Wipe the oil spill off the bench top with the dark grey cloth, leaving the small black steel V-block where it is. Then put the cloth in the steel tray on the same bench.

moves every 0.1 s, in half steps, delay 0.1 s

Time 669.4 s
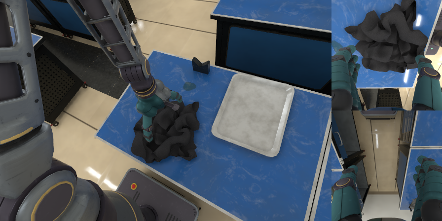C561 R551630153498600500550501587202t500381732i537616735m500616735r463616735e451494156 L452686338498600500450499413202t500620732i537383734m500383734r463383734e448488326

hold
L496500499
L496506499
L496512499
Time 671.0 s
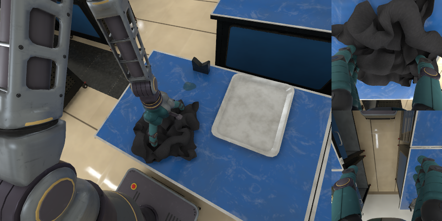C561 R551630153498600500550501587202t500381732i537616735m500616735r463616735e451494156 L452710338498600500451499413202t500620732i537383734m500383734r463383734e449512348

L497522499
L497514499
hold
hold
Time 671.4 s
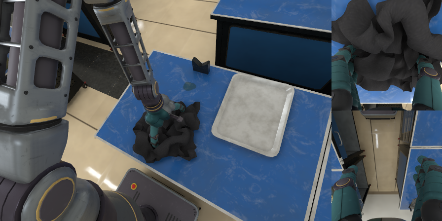C561 R551630153498600500550501587202t500381732i537616735m500616735r463616735e451494156 L452714338498600500450499413202t500620732i537383734m500383734r463383734e449516350

hold
hold
hold
hold
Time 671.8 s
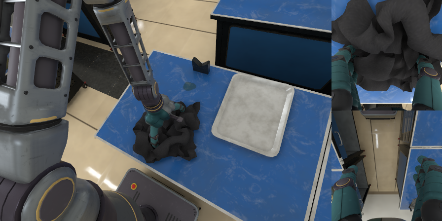C561 R551630153498600500550501587202t500381732i537616735m500616735r463616735e451494156 L452714338498600500451499413202t500620732i537383734m500383734r463383734e449516351

L496496501
hold
L496496499
hold
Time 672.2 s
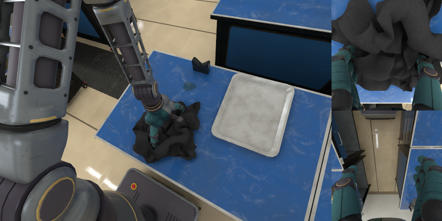C561 R551630153498600500550501587202t500381732i537616735m500616735r463616735e451494156 L452714338498600500451499413202t500620732i537383734m500383734r463383734e449516351

hold
hold
L497500499t500499500i500501500m500502500r500501500
L497502499t500496502i500502501m500502501r500502501
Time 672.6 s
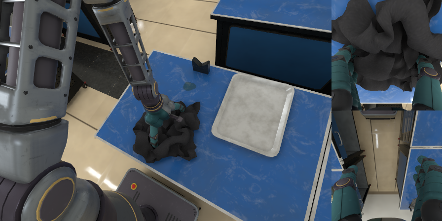C561 R551630153498600500550501587202t500381732i537616735m500616735r463616735e451494156 L452714338498600500451499413202t500620732i537383735m500384735r463383734e449516351

Lt500488504i500507502m500506502r500507502
L498496501t500478507i500511504m500511504r500511504
Lt500476507i500513504m500513504r500513504
L497494499t500481505m500510503r500510503
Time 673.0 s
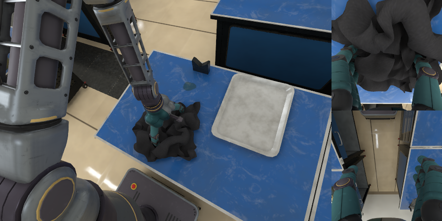C561 R551630153498600500550501587202t500381732i537616735m500616735r463616735e451494156 L452714338498600500451499413181t500602738i537393738m500393738r463392738e449516351

Lt500488502i500506501m500507501r500507501
L497496499t500492500i500504500
L497496499t500494499i500504500m500504500r500504500
L498494501t500494499i500504500m500505500r500504500
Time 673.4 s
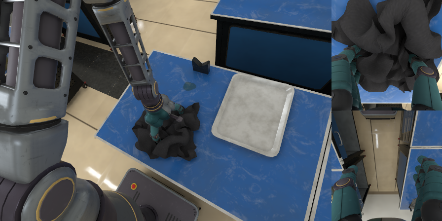C561 R551630153498600500550501587202t500381732i537616735m500616735r463616735e451494156 L452713338498600500451499413162t500590739i537400739m500400739r463400739e449515350

Lt500493498i500506499m500506499r500506499
L497494499t500493498i500506499m500506499r500506499
Lt500493498i500506499m500506499r500506499
Lt500492498i500507499m500507499r500507499
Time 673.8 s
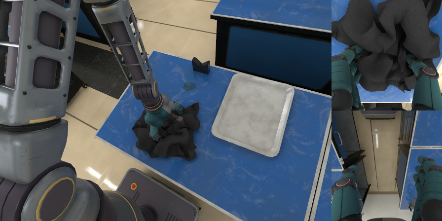C561 R551630153498600500550501587202t500381732i537616735m500616735r463616735e451494156 L452713338498600500451499413149t500583737i537407738m500406738r463406738e449515350

Lt500495498i500506499m500506499r500506499
L498496501t500494498i500506499m500507499r500507499
Lt500498498i500504499m500505499r500505499
L497494499t500502498i500503499m500503499r500503499
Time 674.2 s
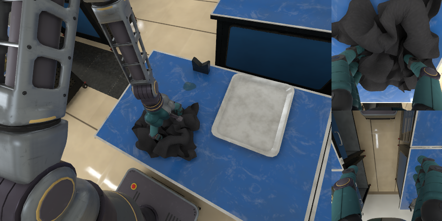C561 R551630153498600500550501587202t500381732i537616735m500616735r463616735e451494156 L452713338498600500451499413132t500576735i537415737m500415737r463416737e449514350

Lt500505498i500502499m500501499r500501499
Li500501499
L497496499t500505499i500499499m500499499r500499499
Lt500509499i500496499m500496499r500496499
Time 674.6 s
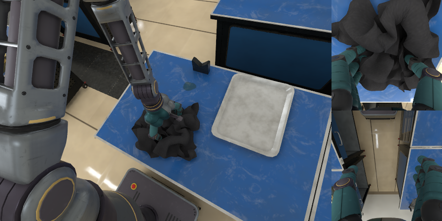C561 R551630153498600500550501587202t500381732i537616735m500616735r463616735e451494156 L452712338498600500451499413136t500580733i537417736m500416736r463416736e449514350

Lt500511499i500494499m500494499r500495499
Lr500495499
hold
hold
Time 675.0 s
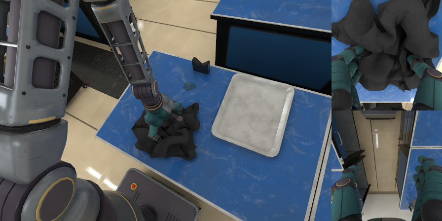C561 R551630153498600500550501587202t500381732i537616735m500616735r463616735e451494156 L452712338498600500451499413151t500591732i537411735m500411735r463411734e449514349

hold
hold
hold
hold
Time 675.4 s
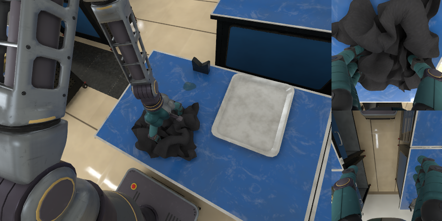C561 R551630153498600500550501587202t500381732i537616735m500616735r463616735e451494156 L452712338498600500451499413152t500591732i537411735m500411735r463411734e449514349

hold
hold
hold
hold
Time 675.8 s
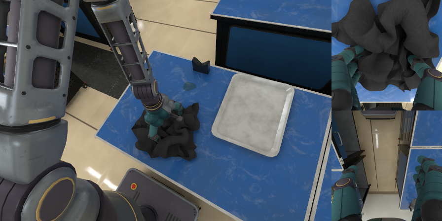C561 R551630153498600500550501587202t500381732i537616735m500616735r463616735e451494156 L452712338498600500451499413152t500591732i537411735m500411735r463411734e449514349

hold
hold
hold
hold
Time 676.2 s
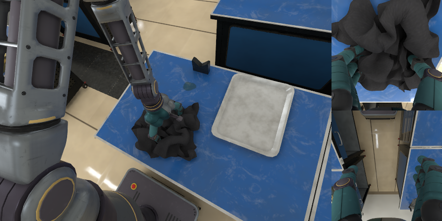C561 R551630153498600500550501587202t500381732i537616735m500616735r463616735e451494156 L452712338498600500451499413152t500591732i537411735m500411735r463411734e449514349

hold
hold
hold
hold
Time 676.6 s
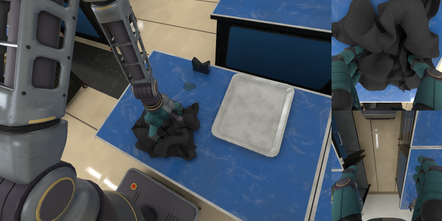C561 R551630153498600500550501587202t500381732i537616735m500616735r463616735e451494156 L452712338498600500451499413152t500591732i537411735m500411735r463411734e449514349

hold
hold
hold
hold
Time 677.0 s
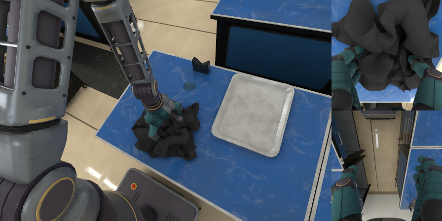C561 R551630153498600500550501587202t500381732i537616735m500616735r463616735e451494156 L452712338498600500451499413152t500591732i537411735m500411735r463411734e449514349

hold
hold
hold
hold
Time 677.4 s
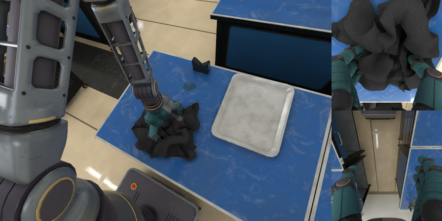C561 R551630153498600500550501587202t500381732i537616735m500616735r463616735e451494156 L452712338498600500451499413152t500591732i537411735m500411735r463411734e449514349

hold
hold
hold
hold
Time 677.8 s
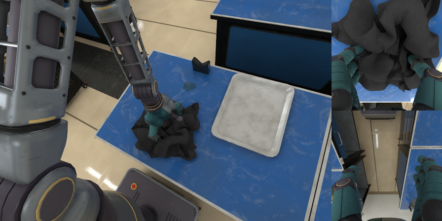C561 R551630153498600500550501587202t500381732i537616735m500616735r463616735e451494156 L452712338498600500451499413152t500591732i537411735m500411735r463411734e449514349

hold
hold
hold
hold
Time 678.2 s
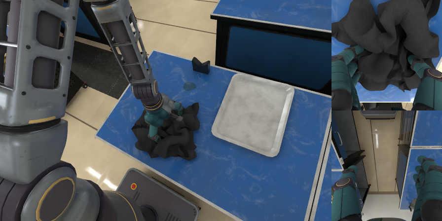C561 R551630153498600500550501587202t500381732i537616735m500616735r463616735e451494156 L452712338498600500451499413152t500591732i537411735m500411735r463411734e449514349

hold
hold
hold
hold
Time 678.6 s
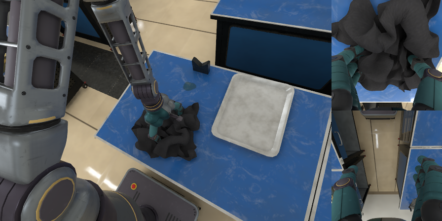C561 R551630153498600500550501587202t500381732i537616735m500616735r463616735e451494156 L452712338498600500451499413152t500591732i537411735m500411735r463411734e449514349

hold
hold
hold
hold
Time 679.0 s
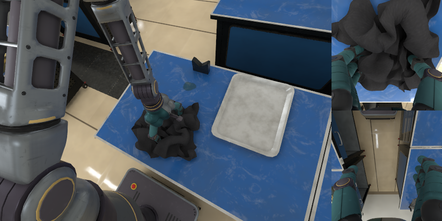C561 R551630153498600500550501587202t500381732i537616735m500616735r463616735e451494156 L452712338498600500451499413152t500591732i537411735m500411735r463411734e449514349

hold
hold
hold
Lt500498499i500502500m500502500r500503500
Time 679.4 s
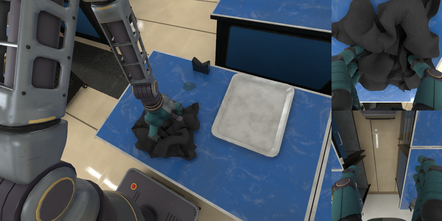C561 R551630153498600500550501587202t500381732i537616735m500616735r463616735e451494156 L452712338498600500451499413152t500591732i537411735m500411735r463411734e449514349

hold
Lt500496500i500502500m500503500r500503500
L497494499m500501500
Lt500490501i500505501m500505501r500506501
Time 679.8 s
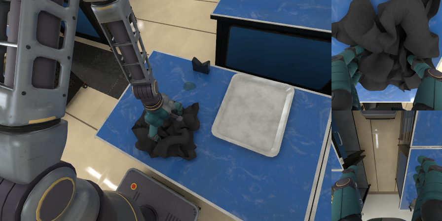C561 R551630153498600500550501587202t500381732i537616735m500616735r463616735e451494156 L452712338498600500451499413147t500588732i537413735m500413735r463413734e449514349

Lt500482501i500509501m500509501r500510501
Lt500482501i500510501m500510501r500510501
L498496501t500481499i500510500m500510500r500510500
Lt500488499i500508500m500508500r500508500
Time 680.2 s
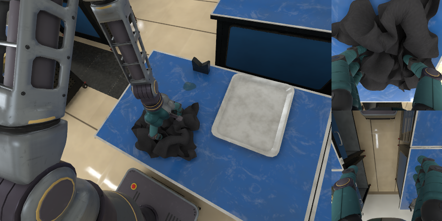C561 R551630153498600500550501587202t500381732i537616735m500616735r463616735e451494156 L452712338498600500451499413123t500572733i537421736m500422735r463422735e449514349

Lt500490499i500508500m500507500r500508500
Lt500496499i500506499m500506499
Lt500494499i500510499m500510499r500510499
Lt500496499i500509499m500509499r500509499
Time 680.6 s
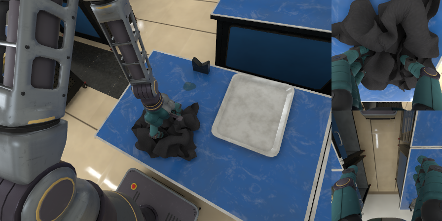C561 R551630153498600500550501587202t500381732i537616735m500616735r463616735e451494156 L452712338498600500451499413104t500562732i537430735m500430735r463430735e449513349

Lt500499500i500505500m500505500r500506500
L496496499t500506500i500498500m500498500r500498500
Lt500513501i500492500m500492500r500492500
L497496499t500515500i500491500m500491500r500491500
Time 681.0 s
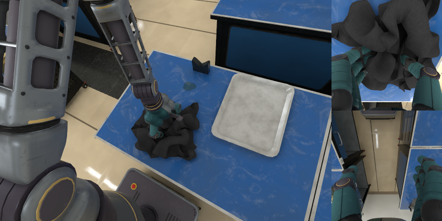C561 R551630153498600500550501587202t500381732i537616735m500616735r463616735e451494156 L452712338498600500451499413100t500563731i537435735m500435734r463435734e449513349

Lt500511500r500493500
hold
hold
hold
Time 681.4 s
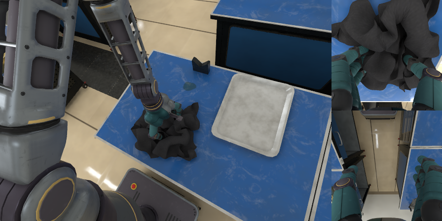C561 R551630153498600500550501587202t500381732i537616735m500616735r463616735e451494156 L452711338498600500451499413119t500575732i537428735m500428734r463427734e449513349

Lt500498500i500501500m500501500r500501500
Lt500494500i500502500m500503500r500503500
Lt500495500i500505500m500505500r500505500
Lt500493500i500504500m500504500r500504500
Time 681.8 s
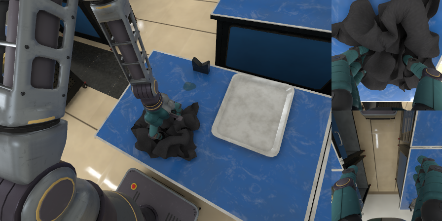C561 R551630153498600500550501587202t500381732i537616735m500616735r463616735e451494156 L452711338498600500451499413114t500572732i537430735m500430734r463430734e449513349

Lt500499500i500502500m500502500r500502500
Lt500495500i500502500m500503500r500503500
Lt500489500i500506500m500506500r500507500
Lt500483499i500509500m500509500r500510500
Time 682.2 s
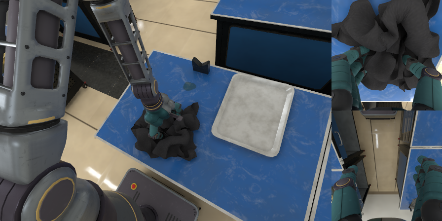C561 R551630153498600500550501587202t500381732i537616735m500616735r463616735e451494156 L452711338498600500451499413104t500566732i537433735m500434734r463433734e449513349

Lt500479497i500513499m500512499r500512499
Lt500484498i500511499m500511499r500511499
Lt500491499i500509499m500510499r500509499
Li500507500m500507500r500507500
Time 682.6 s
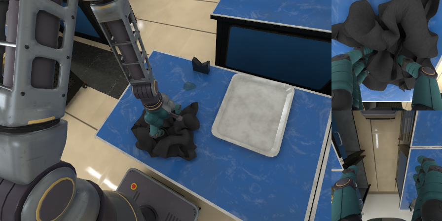C561 R551630153498600500550501587202t500381732i537616735m500616735r463616735e451494156 L452711338498600500451499413076t500549730i537445734m500445734r463444734e449513349

L496496501t500500501i500504500
Lt500505502i500500501m500500501r500500501
Lt500509502i500495501m500495501r500496501
Lt500510501i500495501r500495501
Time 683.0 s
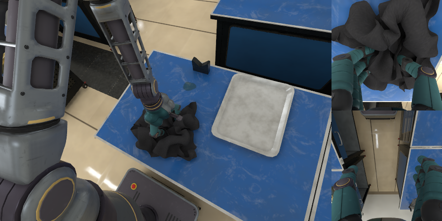C561 R551630153498600500550501587202t500381732i537616735m500616735r463616735e451494156 L452711338498600500451499413076t500552732i537447734m500448734r463447734e449513349

Lt500508500i500496500m500496500r500496500
hold
Lt500502500
hold
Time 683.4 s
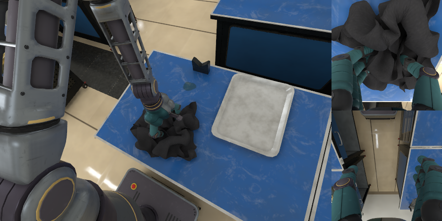C561 R551630153498600500550501587202t500381732i537616735m500616735r463616735e451494156 L452711338498600500451499413087t500559732i537444735m500444735r463443734e449513349

Lt500498500i500501500m500501500r500501500
L497498499t500493500i500504500m500504500r500504500
Lt500487498i500507499m500507499r500507499
Lt500486498i500508499m500508499r500508499
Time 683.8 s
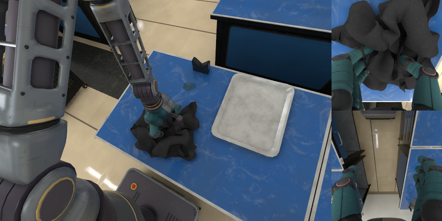C561 R551630153498600500550501587202t500381732i537616735m500616735r463616735e451494156 L452711338498600500451499413082t500556732i537446735m500446735r463445734e449513349

Lt500485497i500509499m500509499r500510499
Lt500491499i500507500m500507500
Li500506500m500506500r500506500
L497498499t500498501i500504500m500505500r500504500
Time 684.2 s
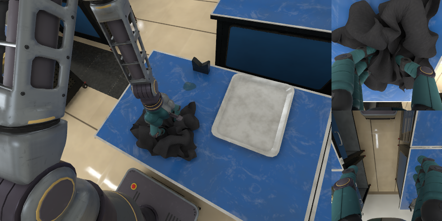C561 R551630153498600500550501587202t500381732i537616735m500616735r463616735e451494156 L452711338498600500451499413061t500543730i537455734m500454734r463454734e449513349

Lt500499501
Lt500500501
hold
Lt500501501r500501501
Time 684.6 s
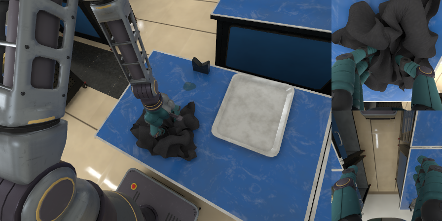C561 R551630153498600500550501587202t500381732i537616735m500616735r463616735e451494156 L452711338498600500451499413058t500544731i537457734m500457734r463456734e449513349

Li500500501m500500501
L497498499t500501500
hold
Li500501500m500501500
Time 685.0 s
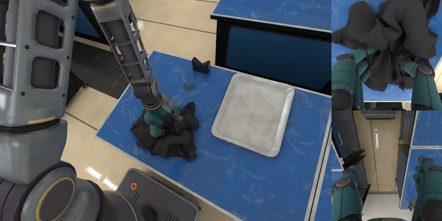C561 R551630153498600500550501587202t500381732i537616735m500616735r463616735e451494156 L452711338498600500451499413061t500545732i537457735m500457735r463456735e449513349

hold
hold
hold
L497502499t500497500i500502500m500502500r500502500
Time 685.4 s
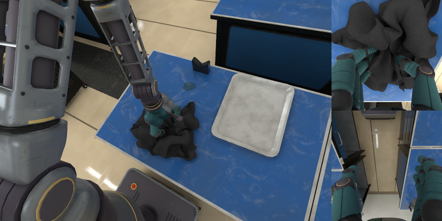C561 R551630153498600500550501587202t500381732i537616735m500616735r463616735e451494156 L452712338498600500451499413061t500545731i537457735m500457735r463456735e449513349

L497508499t500493499i500504499m500504499r500504499
L497510499t500486497i500508498m500508498r500508498
L497508499t500479494i500512497m500512497r500513497
L497506499t500480494i500511498m500512498r500512498
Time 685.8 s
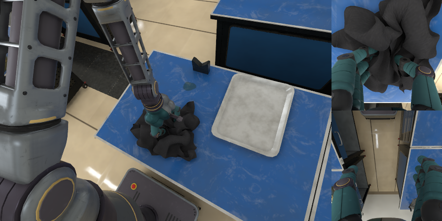C561 R551630153498600500550501587202t500381732i537616735m500616735r463616735e451494156 L452713338498600500451499413049t500538730i537462733m500461734r463460733e449515350

Lt500483495i500510498m500510498r500511498
Lt500487497i500508499m500509499r500510499
Lt500488497i500507499m500509498r500509498
Lt500489497i500507499m500509498r500509498
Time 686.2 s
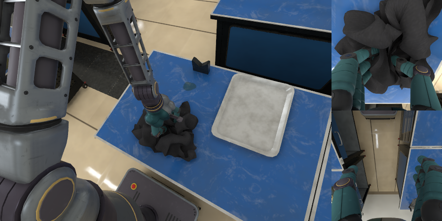C561 R551630153498600500550501587202t500381732i537616735m500616735r463616735e451494156 L452714338498600500451499413028t500525727i537472732m500469733r463469733e449516351

Lt500489497i500507499m500510498r500509498
Lt500489497m500510498r500509499
Li500505499
Lt500488496i500505499m500510498r500509498
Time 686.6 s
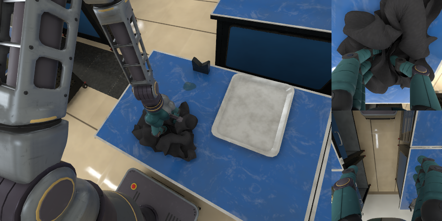C561 R551630153498600500550501587202t500381732i537616735m500616735r463616735e451494156 L452714338498600500451499413024t500523727i537476732m500471733r463472733e449516350

Li500506499m500510498r500509498
Lt500488496m500510498
Li500505499m500510498r500509498
Li500505499
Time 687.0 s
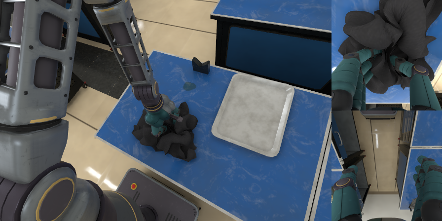C561 R551630153498600500550501587202t500381732i537616735m500616735r463616735e451494156 L452714338498600500451499413021t500522728i537478732m500473733r463474733e449516350

Lm500510497r500509498
Lt500487496i500506499
hold
Lr500509498
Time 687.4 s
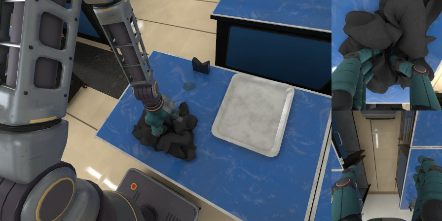C561 R551630153498600500550501587202t500381732i537616735m500616735r463616735e451494156 L452714338498600500451499413021t500522728i537478732m500473733r463474733e449515350

Lt500486495m500511497
L498502501i500506498r500510497
hold
L502502506
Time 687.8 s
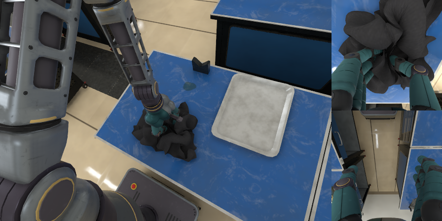C561 R551630153498600500550501587202t500381732i537616735m500616735r463616735e451494156 L452714338498600500451499413020t500522728i537479732m500474733r463475733e449515350

L504500513
L510500524
L514500531
L516500537t500486495i500505499m500510498
